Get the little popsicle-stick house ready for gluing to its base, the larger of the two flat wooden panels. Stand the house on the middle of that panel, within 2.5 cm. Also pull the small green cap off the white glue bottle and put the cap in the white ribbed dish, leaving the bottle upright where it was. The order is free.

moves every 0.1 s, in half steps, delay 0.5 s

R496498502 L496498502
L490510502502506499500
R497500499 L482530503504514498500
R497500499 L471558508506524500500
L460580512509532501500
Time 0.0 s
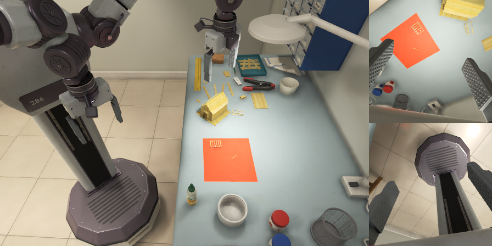C547 R437622360500600500425500434104e405528313 L525612410500600500575500566104e492523460

L453596517513542499500
L455600523513546499500
L459600525515552500500
L464594528515556500500
L473588530517560500500
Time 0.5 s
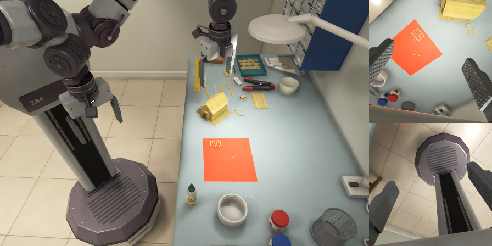C547 R437622360499600500425500434104e405528313 L521620411501600504582498557104e494525460

L486578534514558498500
L496566538516558498500
L504554542517560500500
L517538543517560500500
L528524543517558500500
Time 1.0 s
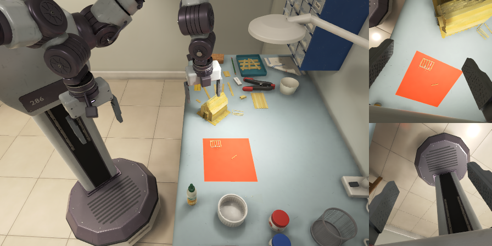C547 R437622360499600500425500434104e405528313 L512645417505599515599493515104e503533452

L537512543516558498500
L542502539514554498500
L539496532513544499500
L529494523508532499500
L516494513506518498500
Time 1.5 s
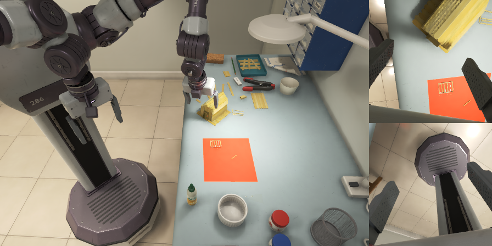C547 R437622360499600500425500434104e405528313 L514660427516596524592494462104e509542444

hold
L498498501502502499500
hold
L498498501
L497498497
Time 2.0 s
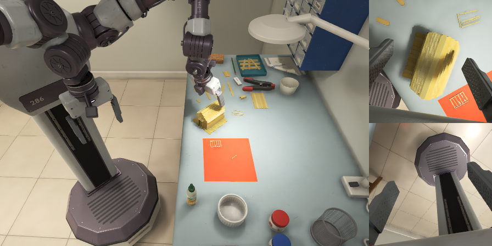C547 R437622360499600500425500434104e405528313 L523661435527593526571499429104e509545449

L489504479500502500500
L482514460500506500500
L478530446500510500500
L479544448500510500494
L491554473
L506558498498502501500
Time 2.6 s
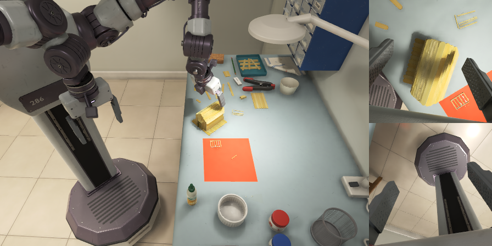C547 R437622360499600500425500434104e405528313 L523661435528592526569500428104e509545449

L512550513
L510536513497502499463
L502518506
L498506501
L497498499500500500500
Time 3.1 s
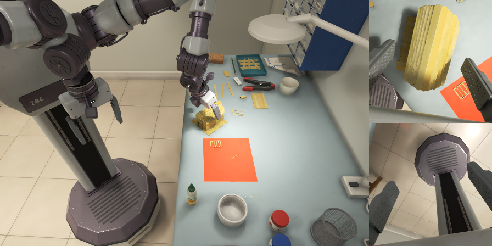C547 R437622360499600500425500434104e405528313 L520670425529592525565500424098e513551433

L498498501
hold
hold
hold
hold
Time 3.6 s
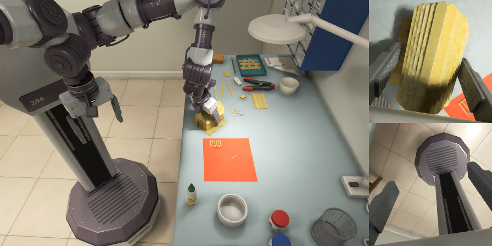C547 R437622360499600500425500434104e405528313 L522678427529593524564499423076e515558434

hold
L496496500
hold
L496496500
hold
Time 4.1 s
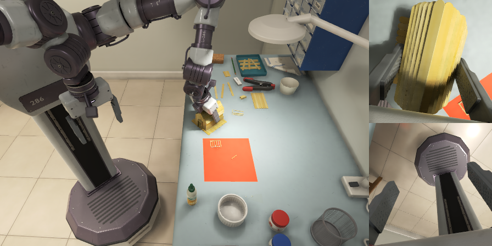C547 R437622360499600500425500434104e405528313 L522678427529593524564500423071e515558434

hold
L498494501
L498480501
L496466500
L496462502
L496466502
L499478503
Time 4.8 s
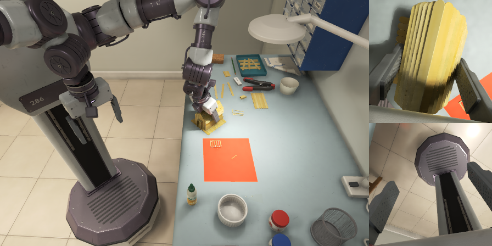C547 R437622360499600500425500434104e405528313 L522678427529593524564500423071e515558434

hold
hold
hold
hold
L519496499500506500500
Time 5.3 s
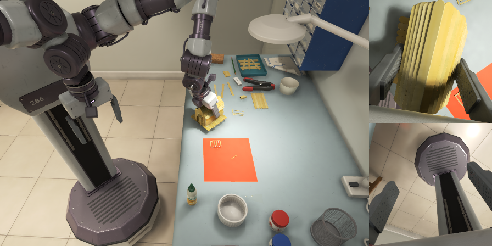C547 R437622360499600500425500434104e405528313 L522671427529593524564499423071e514552437

L544496502500512500500
L573498505500520500500
L595500511499526498500
L607500519499530498500
L609498525499532498500
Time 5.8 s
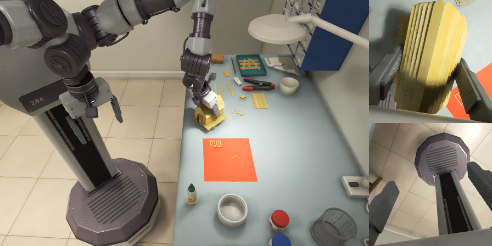C547 R437622360499600500425500434104e405528313 L522671427529593524564500423071e514552437

L606494532499532498500
L602492538499532498500
L598494544499534498500
L596496551501534497500
L591496560501532497500
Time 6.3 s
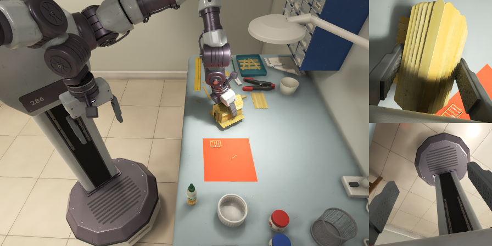C547 R437622360499600500425500434104e405528313 L544671430533593518547500412071e513553449

L585496565499532498500
L575498567499530498500
L563502565499526498500
L540516544501518497500
L519530525
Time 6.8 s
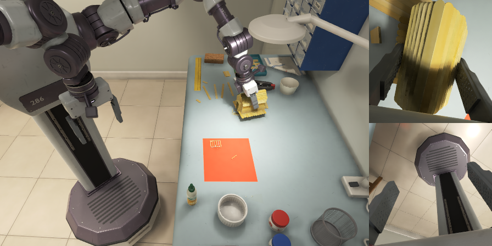C547 R437622360500600500425500434104e405528313 L570671440537593507520500402071e510558460

L503532507
L499522503500500500500
hold
hold
hold
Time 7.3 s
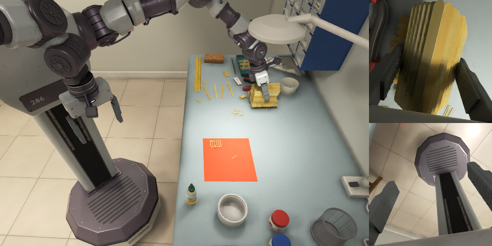C547 R437622360500600500425500434104e404528313 L586674455538593499498500400071e511565464

hold
hold
L497498499500500500524
hold
hold
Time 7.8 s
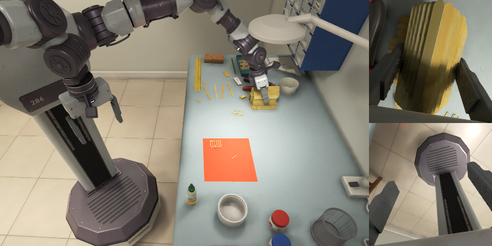C547 R437622360500600500425500434104e405528313 L587678455538593499498500400071e512569462

L496496502
hold
hold
L492484501
L486464502
L475440502e483452522
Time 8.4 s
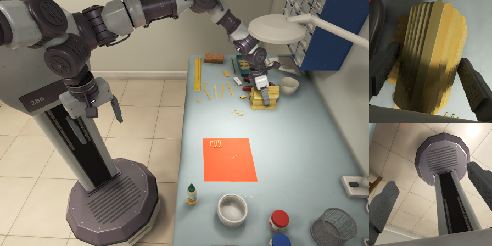C547 R437622360499600500425500434104e405528313 L587678455538593499498500400090e512569462

L467420503e479430517
L460406503
L458404504
L460414503
L471434503
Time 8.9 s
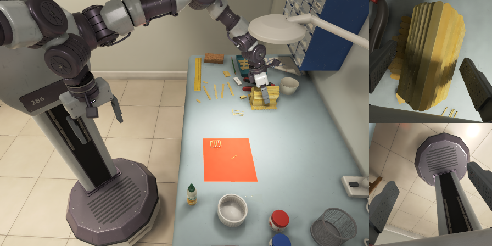C547 R437622360499600500425500434104e405528313 L586674455538593499498500400095e511567464

L481458501
L490482502
hold
hold
hold
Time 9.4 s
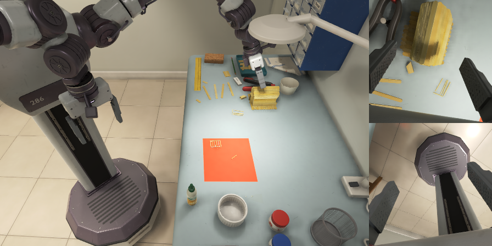C547 R437622360499600500425500434104e404528312 L577653456538592499498499400095e503548471

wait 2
L497496499
L497496499
hold
L496496500
hold
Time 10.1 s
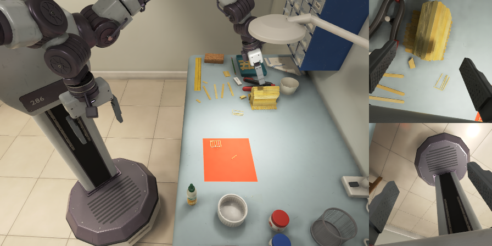C547 R437622360499600500425500434104e405528313 L575649456538593499498500400095e500543471

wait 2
L496498500
L491500499498502501500
L483504496
L475508493495504504500e498514516
L469514487494506507500e495522526
L462518481492508507500e492528533
L454522471491512510500e492532533
L447522459489516511500e491538536
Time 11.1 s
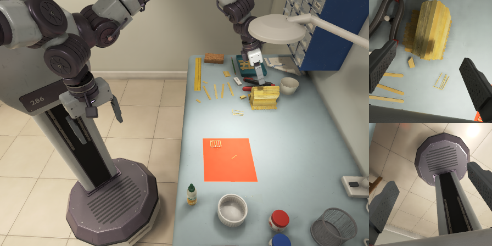C547 R437622360499600500425500434104e405528313 L575649456537593498497499400095e500543472

L441524444487520510500e492546538
L435524431485524510500e494554537
L431520416483528511500e498564531
L430514401480534510500e501568523
L427506389480538508500e503572518
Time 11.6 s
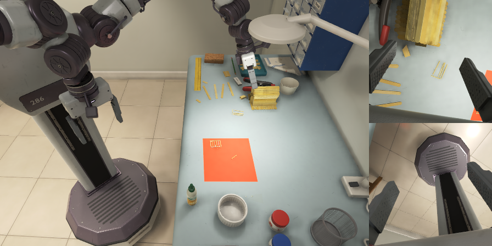C547 R437622360499600500425500434104e405528313 L567654452532594491492494401095e498547478

L425496379480544504500e510572504
L423484374481548501500e514574498
L422474372481552497500e520572485
L422462372480556493500
L425454379483556490500
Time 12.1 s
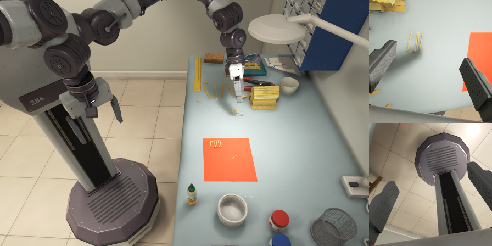C547 R437622360499600500425500434104e405528312 L553659436521595475474481405095e496560487

L426446388483556485500e531550459
L430440397484556483500e531538455
L432436407487556479500e531526449
L437436420488554477500e533520443
L444440430489548474500e528512447
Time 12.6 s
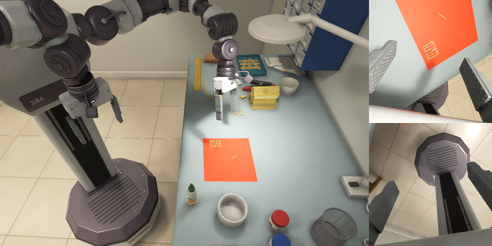C547 R437622360499600500425500434104e405528313 L532655401503588453435466432095e499577486

L451446444492544475500e526504448
L456450455492538475500e522498454
L463454463495534476500e519494458
L469462472496528480500e515494464
L476468479498522484500e513494469
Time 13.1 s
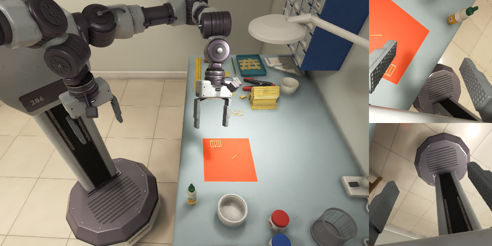C547 R437622360499600500425500434104e405528313 L515640376491582444407474476095e507585474

L481478486497516488500e509494479
L488486492
L492492497499504498500
hold
hold
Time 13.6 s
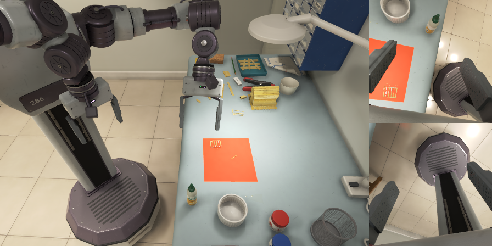C547 R437622360499600500425500434104e405528313 L505629365490581442401494509095e512585464

hold
hold
L498500501
hold
hold
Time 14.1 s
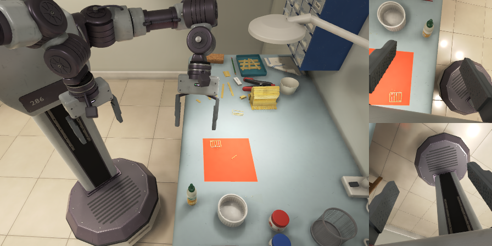C547 R437622360499600500425500434104e405528313 L503626363490581442401500517095e513584461

L496498502
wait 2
R504520494506506500462 L494512485502500499460
R514544486515512500500 L491528471504500498460e511504468
R524572475525520503500 L490548450506500498460e515516446
R533588469531526502500 L491560437506500498460e516522433
R539596469537528500500 L488570429506500500460e514530419
R545594467539530499500 L488570429508500499500e512524417
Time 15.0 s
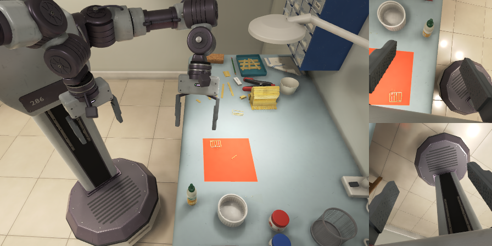C547 R437622360499600500425500434104e405528313 L503626363490581442401499517095e513584461

R548588465539534501500 L489566435507500497500e507526422
R551586466542536502500 L490560444506500498500
R557582464546536501500 L492544458504500498500
R562580462548538500500 L493530473
R566568460548540502500 L495514487
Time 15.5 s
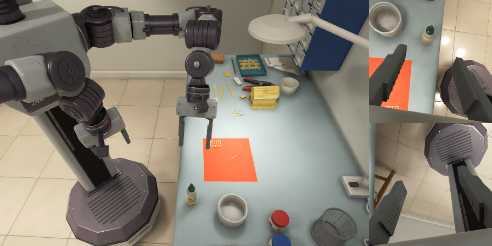C547 R444640354499598522415511449072e404550297 L502639350490584446401499517062e516588447

R570556461548542502500
R574542464548542502500
R578536464550542501500
R580522463552542500500
R582510462550542501500
